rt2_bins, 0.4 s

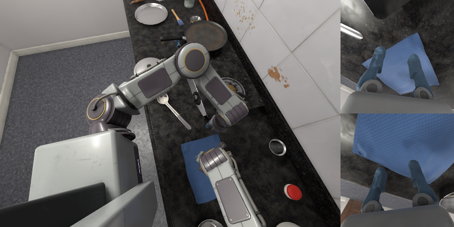R 318 35 104, 0 0 -100, 70 -71 0, 40. L 419 168 106, -1 0 -100, 70 -71 0, 40. Base. Camera 173 54 737, 8 35 -93, 97 -23 0

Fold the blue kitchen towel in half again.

0 125 132 129 128 128 123 115 133 128 128 129 128 122 112 128 128 128
